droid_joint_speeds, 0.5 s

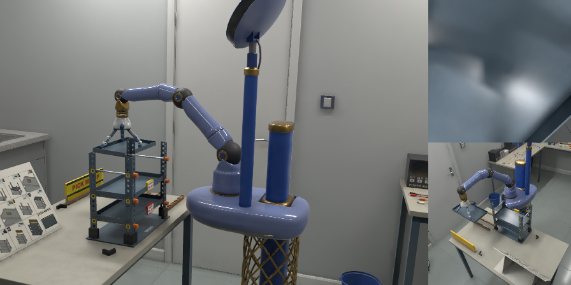R joints 15 43 15 57 -10 81 -2, 636 -76 258, 1 0 -100, 100 0 1, 142, tips 0 -98 132, 96 54 129, -96 54 130. Torso joints 589. Base. Camera -496 1843 738, 32 -93 -20, -94 -33 3

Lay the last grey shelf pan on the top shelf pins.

[0.12, -0.36, 0.01, 0.08, 0.07, 0.27, -0.11, 0.00, 0.000, 0.000, 0.000, 0.001, 0.002, -0.001, 0.002, 0.000, -0.001, 0.000, 0.000, 0.000, 0.000]
